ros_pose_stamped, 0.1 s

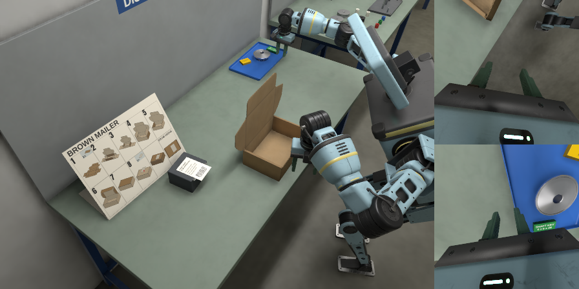R 566 -618 81, 2 -1 -100, 90 -43 2, 31. L 440 299 191, -1 0 -100, -100 2 1, 60. Base. Camera 572 1102 1102, 14 -68 -72, -98 -19 -2
right_pose: {position: {x: 0.5657, y: -0.6176, z: 0.0809}, orientation: {x: 0.845, y: 0.535, z: 0.004, w: 0.008}}
right_gripper: {position: 0.0310}
left_pose: {position: {x: 0.4403, y: 0.2991, z: 0.1907}, orientation: {x: 0.700, y: -0.714, z: -0.004, w: 0.003}}
left_gripper: {position: 0.0597}
base: {forward: 0.0000, left: 0.0000, turn_left: 0.000}

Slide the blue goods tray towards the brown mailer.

right_pose: {position: {x: 0.5657, y: -0.6172, z: 0.0811}, orientation: {x: 0.845, y: 0.535, z: 0.004, w: 0.009}}
left_pose: {position: {x: 0.4405, y: 0.2996, z: 0.1904}, orientation: {x: 0.700, y: -0.714, z: -0.004, w: 0.003}}
base: {forward: 0.0007, left: -0.0171, turn_left: 0.042}
